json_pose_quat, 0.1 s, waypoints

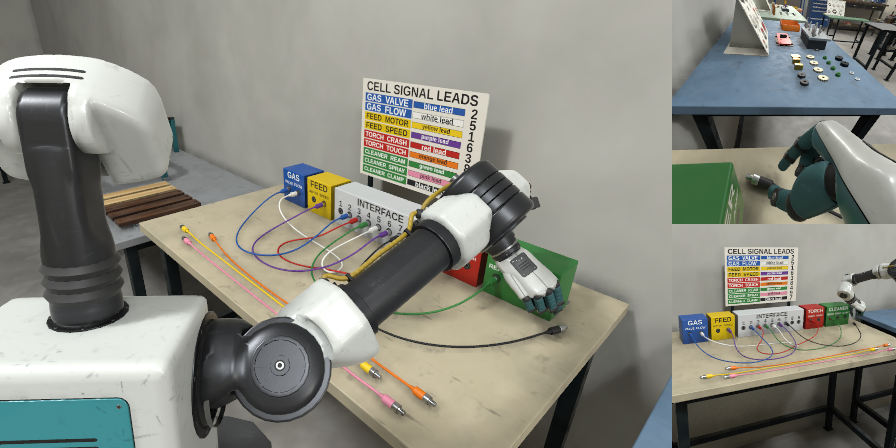R 411 -689 72, 14 -48 -87, -96 -29 0, 9, tips 15 30 124, 15 65 125, 6 44 74, -10 40 66, -22 39 59. Base. Camera -308 -221 587, 91 -5 -42, -5 -100 1
{"arm": {"position": [0.411, -0.689, 0.072], "rotation": [0.155, 0.777, -0.574, 0.207], "gripper": 0.009, "thumb": [0.015, 0.030, 0.124], "index": [0.015, 0.065, 0.125], "middle": [0.006, 0.044, 0.074], "ring": [-0.010, 0.040, 0.066], "little": [-0.022, 0.039, 0.059]}, "base": [0.000, 0.000, 0.000]}

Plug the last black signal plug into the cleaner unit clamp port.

{"arm": {"position": [0.410, -0.708, 0.045], "rotation": [0.154, 0.784, -0.564, 0.212], "gripper": 0.010, "thumb": [0.015, 0.029, 0.125], "index": [0.015, 0.064, 0.125], "middle": [0.006, 0.043, 0.074], "ring": [-0.010, 0.039, 0.066], "little": [-0.021, 0.039, 0.059]}, "base": [0.000, 0.000, -0.001]}
